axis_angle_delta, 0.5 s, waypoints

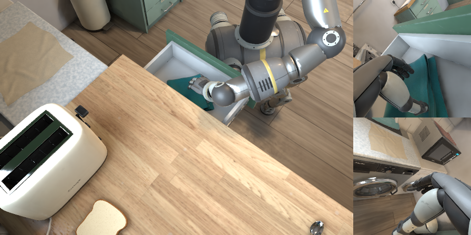R 550 23 1115, 1 0 -100, 100 0 1, 81, tips 13 -10 103, 18 89 104, 3 89 105, -11 90 102, -24 88 86. L 369 449 812, 5 -10 -99, -45 89 -11, 61, tips 13 -3 104, 18 -77 105, 3 -76 105, -11 -77 102, -23 -78 90. Camera 481 965 1696, -1 -43 -90, -99 9 -4

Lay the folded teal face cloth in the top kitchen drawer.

right position: 0.0 0.0 0.0
left position: 1.2 -2.6 -0.5; rotation: 0.16 0.07 -0.98 10.6; gripper: 7.2; thumb: 0.0 0.7 0.0; index: 0.0 -0.6 0.0; middle: 0.0 -0.7 0.0; ring: 0.0 -0.6 0.0; little: 0.0 -0.5 -0.2
